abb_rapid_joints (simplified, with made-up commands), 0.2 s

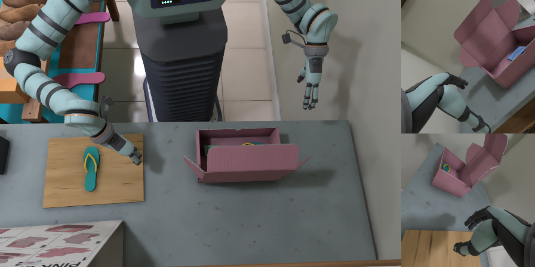R joints 37 60 -23 112 94 -83 24, 486 -233 97, 0 0 -100, 73 68 -1, 41, tips 12 12 105, 17 66 106, 4 66 105. L joints 16 40 14 139 81 -118 59, 421 299 160, 20 -3 -98, -97 14 -21, 81, tips 13 11 103, 18 -89 104, 4 -90 105. Torso joints 263. Base. Camera 771 -115 981, -32 10 -94, 20 98 4
T_ROB_R: MoveAbsJ [36.8,59.7,-23.0,111.5,93.9,-82.7,23.6], v10, fine, tool0;
T_ROB_R: g_MoveTo 41.0;
T_ROB_R: Set_thumb [12.5,12.5,104.7];
T_ROB_R: Set_index [17.2,65.9,105.5];
T_ROB_R: Set_middle [3.5,66.3,105.1];
T_ROB_L: MoveAbsJ [16.1,39.7,13.6,139.0,81.4,-118.0,59.2], v10, fine, tool0;
T_ROB_L: g_MoveTo 80.6;
T_ROB_L: Set_thumb [12.8,10.7,103.2];
T_ROB_L: Set_index [18.0,-89.4,104.1];
T_ROB_L: Set_middle [3.6,-90.1,104.7];
Set_torso [263.4];
Set_base [0.0,0.0,0.0];

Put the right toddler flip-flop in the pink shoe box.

T_ROB_R: MoveAbsJ [35.9,61.2,-20.2,103.4,107.4,-84.0,1.4], v200, fine, tool0;
T_ROB_R: g_MoveTo 41.3;
T_ROB_R: Set_thumb [12.6,12.1,104.5];
T_ROB_R: Set_index [17.3,65.7,105.8];
T_ROB_R: Set_middle [3.5,66.5,105.2];
T_ROB_L: MoveAbsJ [16.1,39.7,13.5,138.9,81.4,-118.1,59.2], v10, fine, tool0;
T_ROB_L: Set_thumb [12.8,10.7,103.3];
T_ROB_L: Set_index [18.0,-89.5,103.7];
Set_base [0.1,0.0,0.0];
